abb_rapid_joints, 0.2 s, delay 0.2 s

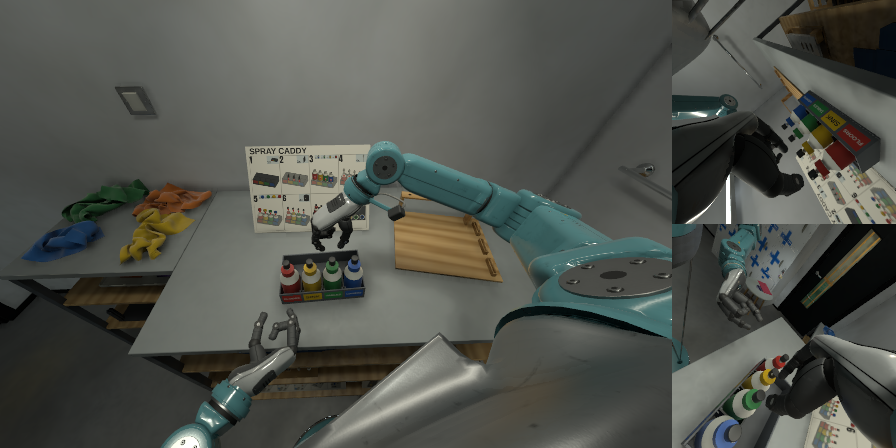R joints 43 59 -37 118 86 -72 -25, 409 -217 208, 0 0 -100, 36 93 0, 16, tips 15 25 124, 16 68 125, 7 43 74. L joints 34 36 -89 118 -64 -24 10, 352 -48 142, 91 -40 -9, 40 92 0, 23, tips 15 -20 124, 15 -74 125, 6 -44 74. Torso joints 377. Base. Head -32 45. Camera 115 -44 616, 60 -38 -70, -54 -84 0
T_ROB_R: MoveAbsJ [42.9,58.8,-37.2,117.7,85.7,-71.7,-24.6], vmax, fine, tool0;
T_ROB_R: g_MoveTo 15.8;
T_ROB_R: Set_thumb [14.9,24.8,124.5];
T_ROB_R: Set_index [15.5,68.1,125.1];
T_ROB_R: Set_middle [6.6,43.1,74.1];
T_ROB_L: MoveAbsJ [34.3,36.4,-88.7,118.1,-63.6,-24.2,9.8], vmax, fine, tool0;
T_ROB_L: g_MoveTo 23.4;
T_ROB_L: Set_thumb [14.8,-20.2,124.2];
T_ROB_L: Set_index [15.0,-73.6,125.1];
T_ROB_L: Set_middle [6.3,-43.5,74.0];
Set_torso [376.8];
Set_base [0.0,0.0,0.0];
Set_head [-32.4,44.7];

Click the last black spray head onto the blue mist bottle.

T_ROB_R: MoveAbsJ [55.9,57.2,-33.8,118.1,93.4,-83.2,-17.7], vmax, fine, tool0;
T_ROB_R: Set_thumb [15.0,24.1,124.5];
T_ROB_R: Set_index [15.4,68.0,125.0];
T_ROB_R: Set_middle [6.5,43.2,73.8];
T_ROB_L: g_MoveTo 23.2;
T_ROB_L: Set_thumb [14.6,-20.3,124.4];
T_ROB_L: Set_index [15.3,-72.6,125.1];
T_ROB_L: Set_middle [6.3,-43.6,74.3];
Set_base [0.1,0.0,0.0];
Set_head [-32.5,44.6];
